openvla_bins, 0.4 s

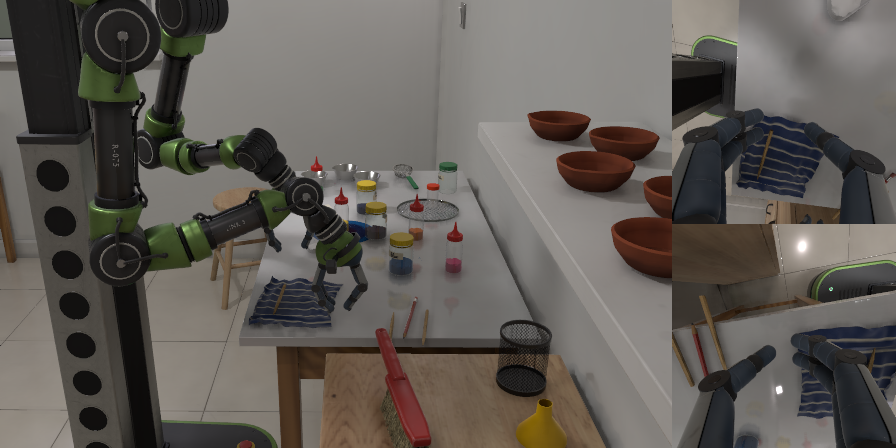R 6 157 1404, 1 93 38, -99 -3 10, 16, tips 0 -18 145, 12 16 147, -12 16 147. L -103 44 1621, 1 93 37, 100 -4 8, 44, tips 0 31 145, 12 -30 146, -12 -30 146. Base. Camera 728, -1 -93 -37

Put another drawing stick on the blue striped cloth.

169 140 108 127 133 130 33 128 128 128 128 128 128 128 128 128 128 128 128 128 128 128 90 128 128 128 128 128 128 128 128 128 128 128 128
